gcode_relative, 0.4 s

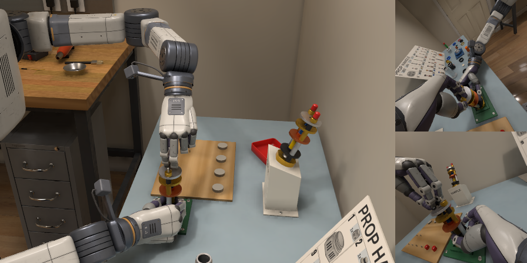R 539 -107 864, 5 93 -36, 99 -1 12, 8, tips 22 30 124, 17 63 125, 6 43 72, -10 40 64, -21 39 58. L 539 -80 963, 1 -2 -100, -10 99 -2, 5, tips 15 -37 124, 24 -56 125, 6 -58 125, -10 -41 56, -22 -41 51. Base. Camera 677 -840 1475, -9 86 -50, 99 11 1

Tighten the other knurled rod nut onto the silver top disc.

T1 G91 G1 X0.0 Y0.0 Z0.0 A0.0 B0.0 C0.0 S8.3
T2 G91 G1 X0.6 Y0.0 Z1.0 A0.0 B-0.2 C-38.6 S0.0
T2 M100 (ring) 0.4 -1.7 -0.7
